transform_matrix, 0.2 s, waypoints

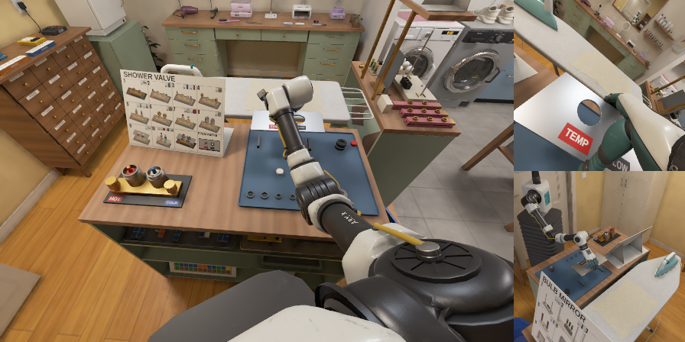R 616 -412 135, 2 -1 -100, 88 -48 2, 96, tips 17 -17 120, 21 115 119, 4 110 123, -13 112 118, -29 105 102. Base. Head -25 50. Camera 68 -37 642, 57 -27 -77, -42 -91 0
matrix: 0.478 0.878 0.020 0.616 0.879 -0.478 -0.006 -0.412 0.005 0.020 -1.000 0.135; gripper: 0.096; thumb: 0.017 -0.017 0.120; index: 0.021 0.115 0.119; middle: 0.004 0.110 0.123; ring: -0.013 0.112 0.118; little: -0.029 0.105 0.102
base: 0.000 0.000 0.000
head: -0.437 0.873

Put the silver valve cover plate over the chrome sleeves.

matrix: 0.434 0.901 0.010 0.570 0.901 -0.434 -0.005 -0.389 0.000 0.011 -1.000 0.147; thumb: 0.013 -0.005 0.123; index: 0.021 0.097 0.125; middle: 0.004 0.104 0.124; ring: -0.012 0.108 0.120; little: -0.029 0.104 0.102
head: -0.435 0.873
